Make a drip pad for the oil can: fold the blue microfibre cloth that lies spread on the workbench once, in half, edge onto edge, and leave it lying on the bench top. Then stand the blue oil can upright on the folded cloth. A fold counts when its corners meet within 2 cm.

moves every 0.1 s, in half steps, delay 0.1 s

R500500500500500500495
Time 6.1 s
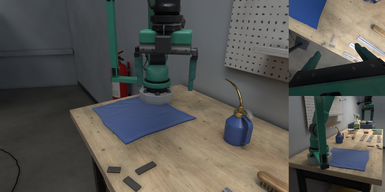C523 R513542368500600500597500475110

R491506513500504500500
R475518535500510500487
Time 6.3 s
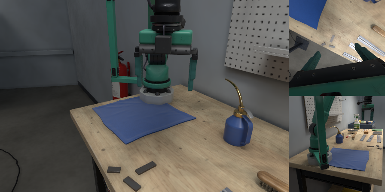C523 R513542368500600500597500475107

R458528561500516500500
R444538584500522500492
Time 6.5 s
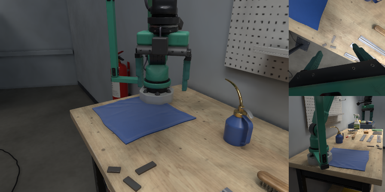C523 R511543371500600500596500472097

R434542595500526500500
R428548602500528500493
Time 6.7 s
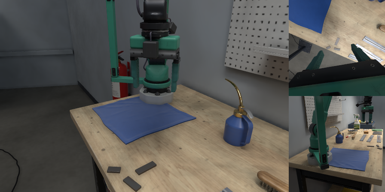C523 R506547378500600500594500466089

R424550602500528500500
R424550604500530500492
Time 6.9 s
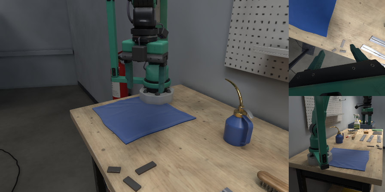C523 R500551387500600499591500458082

R426548604500530500500
R426546604500530500492
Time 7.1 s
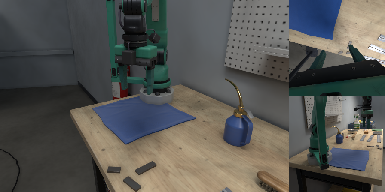C523 R494555395500600499587500450074

R426546604502528500500
R426548602502528500492
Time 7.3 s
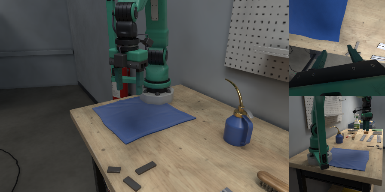C523 R488559404500600499582500443066

R424550602502528500500
R422552603500530500492
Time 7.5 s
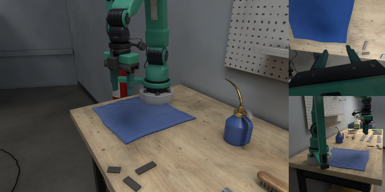C523 R481563413500600500577500437058

R422552605500530500500
R423550607500530500493
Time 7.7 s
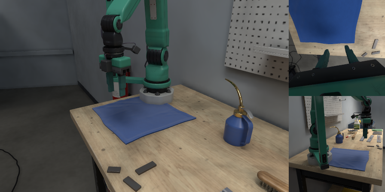C523 R475567422500600500572500430050

R425552606500528500500
R426554604500526500496
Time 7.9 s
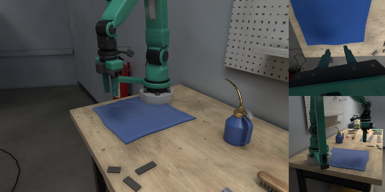C523 R469571430500600500565500424043

R426558600500524500500
R426564598500520500500
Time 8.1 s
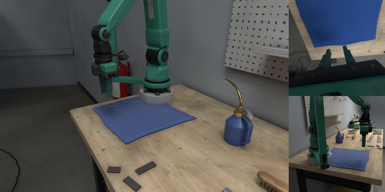C523 R463576439500600500559500419039

R427568594500514500500
R433574587500510500500
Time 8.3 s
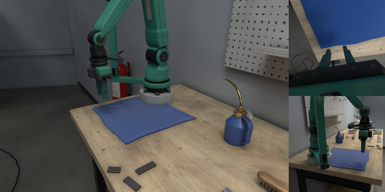C523 R456581447500600500554500416039

R442570576
R453562565500502500503
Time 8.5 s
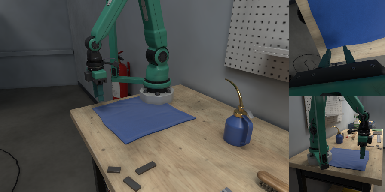C523 R451587455500600500552500415039

R467544546
R481526526
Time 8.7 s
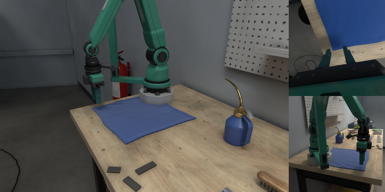C523 R447593460500600500552500414042

R491510509500500502496
hold
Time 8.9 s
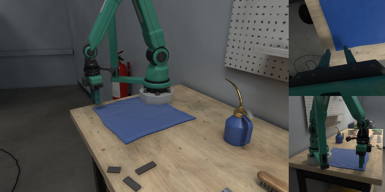C523 R446595462500600500552500414042

hold
R500500500500500500500
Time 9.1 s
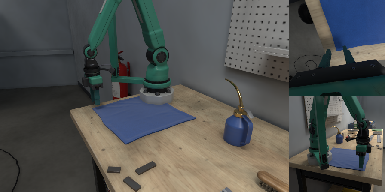C523 R446595462500600500552500414038

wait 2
R502518498
R502536498
R504544498
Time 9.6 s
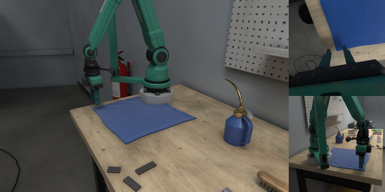C523 R446595462500600500552500414038

R504538498500500500489
R506524495
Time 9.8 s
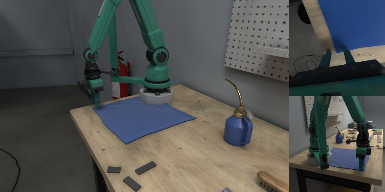C523 R446599462500600500552500414038

R505512491500500500478
R509506489
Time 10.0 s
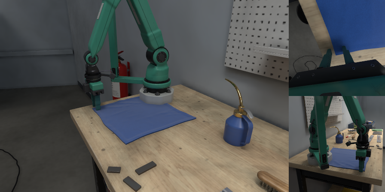C523 R446601462500600500552500414028

R509506487500500500492
R510506485
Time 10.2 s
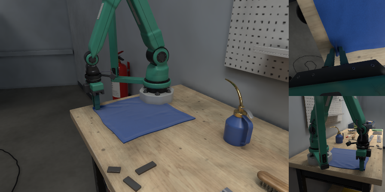C523 R447601461500600500552500414016

R511506487
R509504491
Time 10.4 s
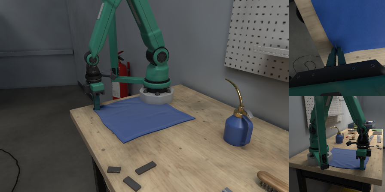C523 R447601460500600500552500414007

hold
hold
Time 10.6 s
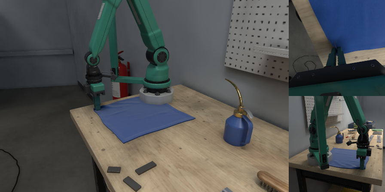C523 R448601459499600500552500414007

hold
hold
hold
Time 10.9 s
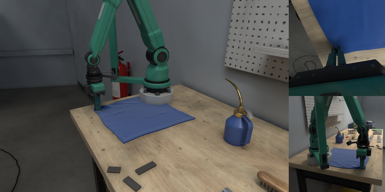C523 R448601459499600500552500414007

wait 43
R504502498
R507488493
R511468487
R512448483500500500495
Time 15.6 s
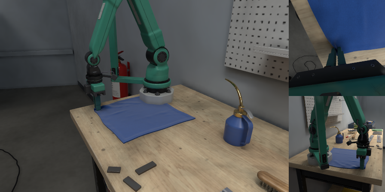C523 R449601458500600500552500414007

R514438480
R510452485
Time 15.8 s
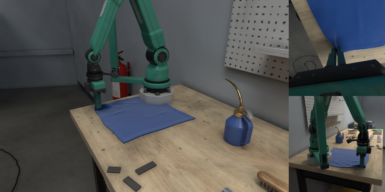C523 R450597457500600500552500414007

R507472491
hold
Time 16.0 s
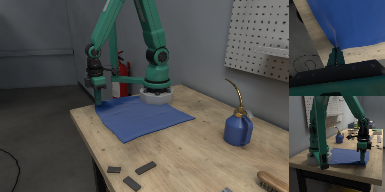C523 R451592455499600500552500414004

hold
R500500500
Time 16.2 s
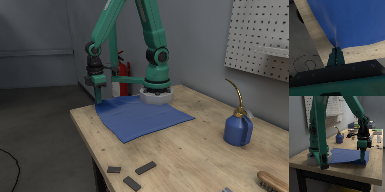C523 R451591455500600500552500414004

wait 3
R508478485
R519456468
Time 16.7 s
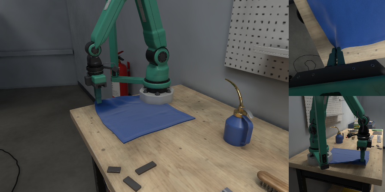C523 R451591455500600500552500414004

R533436446
R543432433
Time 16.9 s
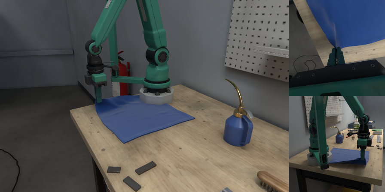C523 R452588453500600500552500414004

R550434420
R555442412
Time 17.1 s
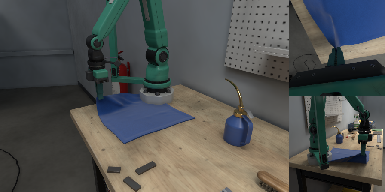C523 R455583448500600500552500414004

R557460406
R558478401
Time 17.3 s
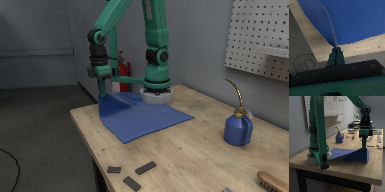C523 R460577441500600500552500414004

R556504402
R556526402
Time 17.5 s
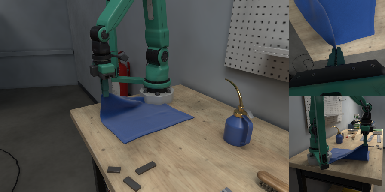C523 R464575433500600500552500414004

R555546406
R553560410
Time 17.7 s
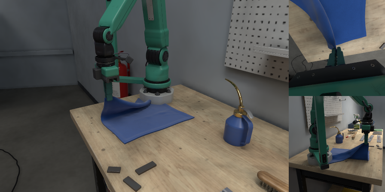C523 R469576424500600500552500414004

R550570416
R546574423
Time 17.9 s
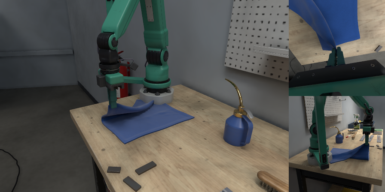C523 R474580417500600500552500414004

R539572434
R533562446
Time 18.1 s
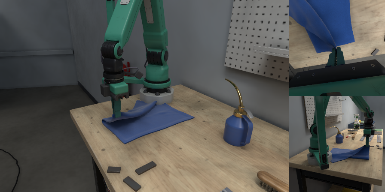C523 R478586410500600500552500414004

R521542466
hold
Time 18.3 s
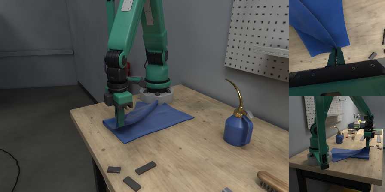C523 R480592405500600500552500414004

hold
hold
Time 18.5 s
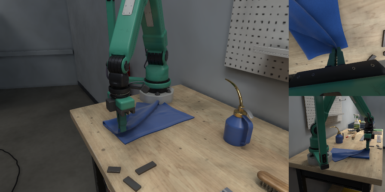C523 R482594403500600500552500414004

hold
R509502487
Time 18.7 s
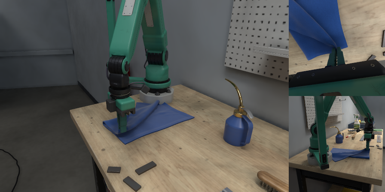C523 R482594403500600500552500414004

R516504476
R516510476
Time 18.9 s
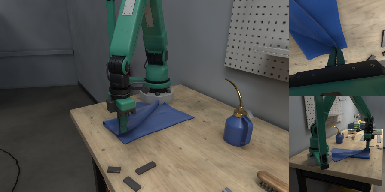C523 R482595402500600500552500414004

R508516485500500500514
R504514496500500500506
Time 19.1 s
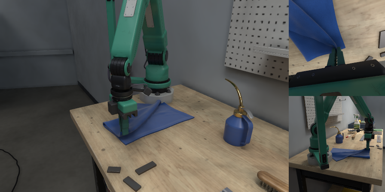C523 R484595400500600500552500414004

R500510500
R500504500
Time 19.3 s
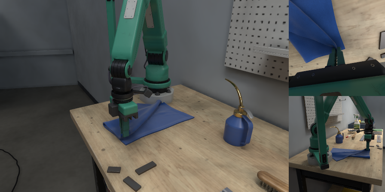C523 R484597400500600500552500414004

hold
hold
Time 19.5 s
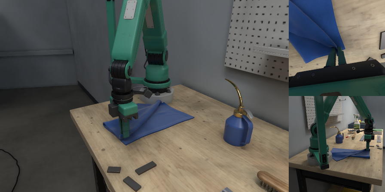C523 R484597400500600500552500414010

R500500500500500500512
R500498500
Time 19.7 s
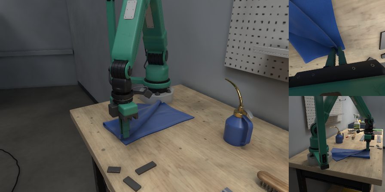C523 R484597400500600500552500414010

R500492500500500500519
R500476500
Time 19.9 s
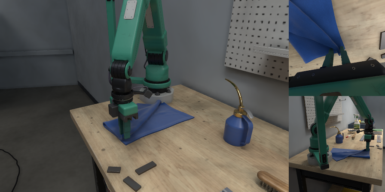C523 R484597400500600500552500414029

R503456506500498500508
R505438526500496500500
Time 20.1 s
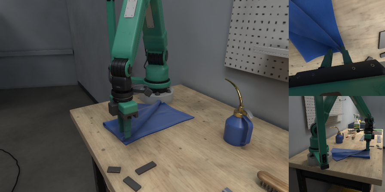C523 R484595400500600500552500414037

R510430553500494500500
R511442587500492500500
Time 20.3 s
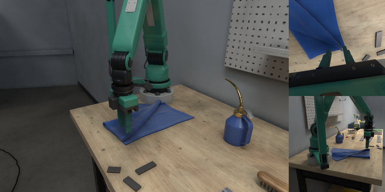C523 R484590402500600500553500415037

R514462611500490500500
R513478627500488500500
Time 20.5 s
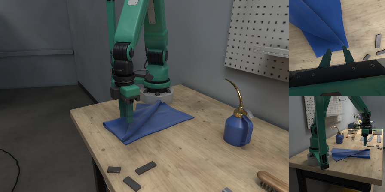C523 R485585409500600499555500416037

R514484631502488500500
R516488635504488498500
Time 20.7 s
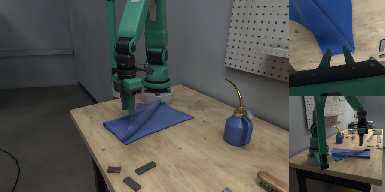C523 R487583420499600499558500418037

R518492635508488495500
R517500623517490490500
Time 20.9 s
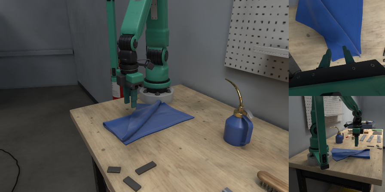C523 R488582431500600500560500420037

R513506607526492483500
R512514591534494476500
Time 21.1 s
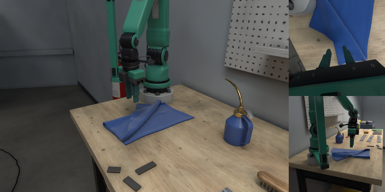C523 R489582441502600504563502422037

R512520581535496472500
R516530575535498470500
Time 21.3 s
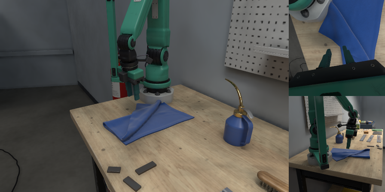C523 R490583449509599514564505424037

R515536571533500468500
R515540567531500467500
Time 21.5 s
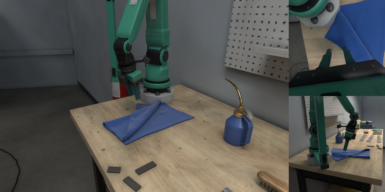C523 R491585455517596524565507425037

R513540563525502467500
R512536555519502470500
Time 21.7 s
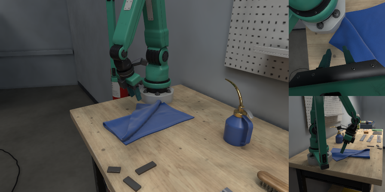C523 R492589461527591532566507425037

R511528545513502474500
R507518527508502483500
